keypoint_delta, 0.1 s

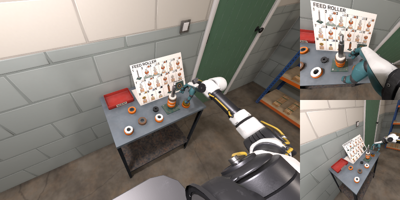R 212 585 582, -42 90 -5, -11 0 99, 74, tips 15 2 124, 24 91 126, 6 91 126, -10 40 66, -22 39 59. Base. Head -26 46. Camera 753, 0 73 68, 100 0 0

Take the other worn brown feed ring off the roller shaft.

R491523533501500505502500496t500499500i500500500m500501500r500500500l500500500 B500500500
